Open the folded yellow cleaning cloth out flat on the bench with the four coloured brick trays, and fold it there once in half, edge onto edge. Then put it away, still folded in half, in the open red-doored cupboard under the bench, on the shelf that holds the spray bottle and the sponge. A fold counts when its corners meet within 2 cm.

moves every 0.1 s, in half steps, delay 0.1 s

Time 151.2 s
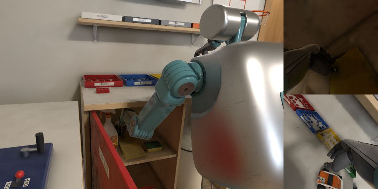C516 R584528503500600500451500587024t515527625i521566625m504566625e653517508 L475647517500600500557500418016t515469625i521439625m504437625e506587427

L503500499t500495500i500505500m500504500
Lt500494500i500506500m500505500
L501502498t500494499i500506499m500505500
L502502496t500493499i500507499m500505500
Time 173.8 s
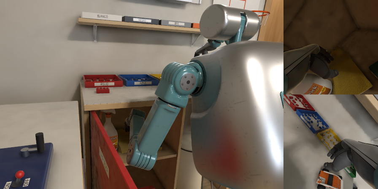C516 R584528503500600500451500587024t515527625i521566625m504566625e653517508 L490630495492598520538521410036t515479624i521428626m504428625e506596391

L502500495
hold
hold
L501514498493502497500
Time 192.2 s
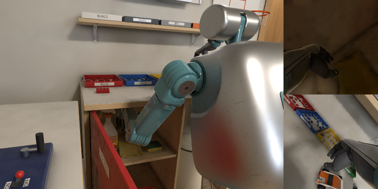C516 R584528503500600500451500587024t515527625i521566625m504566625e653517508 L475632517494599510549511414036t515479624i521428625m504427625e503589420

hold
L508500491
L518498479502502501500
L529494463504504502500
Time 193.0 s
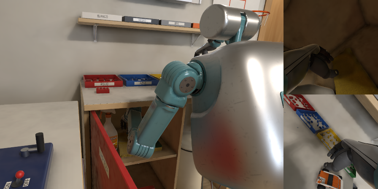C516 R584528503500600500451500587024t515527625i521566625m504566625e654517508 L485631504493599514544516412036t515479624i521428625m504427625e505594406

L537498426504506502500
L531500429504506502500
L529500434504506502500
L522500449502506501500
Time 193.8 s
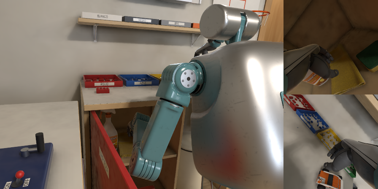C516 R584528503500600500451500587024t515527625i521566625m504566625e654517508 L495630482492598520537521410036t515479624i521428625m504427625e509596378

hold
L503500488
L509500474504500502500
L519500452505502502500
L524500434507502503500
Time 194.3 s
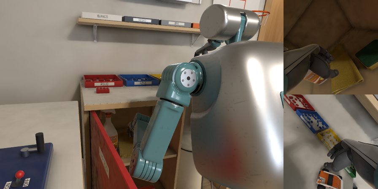C516 R584528503500600500451500587024t515527625i521566625m504566625e653517508 L496630480491597520537522410036t515479624i521428625m504427625e510595375

L527500422509502504500
L529500419510504502500
L530500417509504504500
L529500419509502504500
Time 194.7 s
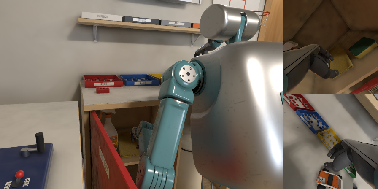C516 R584528503500600500451500587024t515527625i521566625m504566625e654517508 L501630464490596527535529411036t515479624i521428625m504427625e516590357

L530500421509502504500
L528502427507502503500
L520502445505502502500
L512502464504502502500
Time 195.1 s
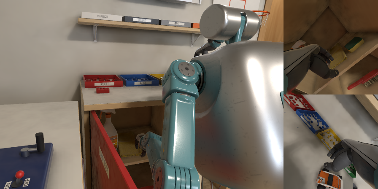C516 R584528503500600500451500587024t515527625i521566625m504566625e653517508 L507629447488593533532536412036t515479624i521428625m504427625e527578339

L505502483
L502500495
hold
hold
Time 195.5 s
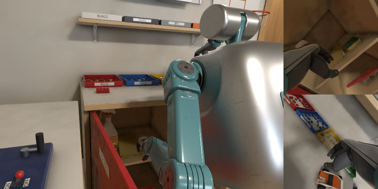C516 R584528503500600500451500587024t515527625i521566625m504566625e653517508 L509630443487593535531537413036t515479624i521428625m504427625e530574335

hold
hold
hold
hold
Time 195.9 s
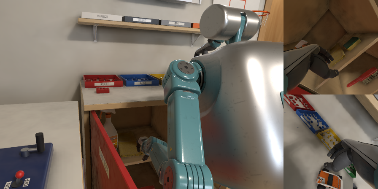C516 R584528503500600500451500587024t515527625i521566625m504566625e653517508 L509630443487593535531537413036t515479624i521428625m504427625e530574335

hold
hold
hold
hold
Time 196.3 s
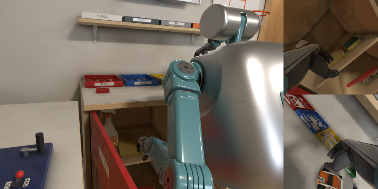C516 R584528503500600500451500587024t515527625i521566625m504566625e653517508 L509630443487593535531537413036t515479624i521428625m504427625e530574335

done
